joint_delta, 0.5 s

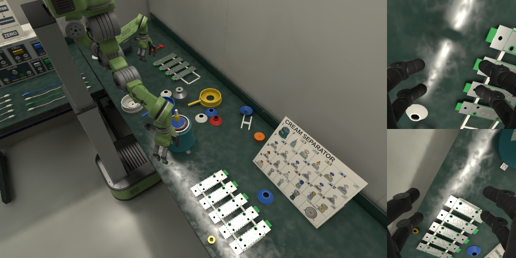R joints 90 -9 80 38 126 140 6, 82 -642 1049, 0 0 -100, 86 51 0, 79, tips 19 -47 147, 18 48 147, -18 48 147, -18 -48 147. L joints 1 -22 39 90 129 136 -30, 404 197 922, 0 -1 -100, 93 37 0, 65, tips 19 40 142, 18 -41 142, -18 -41 142, -18 41 142. Torso joints 837. Base. Camera -152 -1212 1919, 35 54 -77, 83 -56 -2

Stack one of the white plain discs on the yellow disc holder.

R501498507497495506494499t500500500i500500500m500500500r500500500 L711428490562515471486500t500500500i500500500m500500500r500500500 B500500500
